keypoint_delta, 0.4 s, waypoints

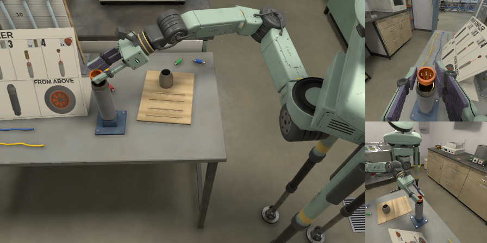R -231 613 622, -86 43 -28, -32 -1 95, 36. Base. Camera 859, 1 81 59, 100 -1 0

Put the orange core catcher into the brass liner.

R500506500506502483495501518 B500500500
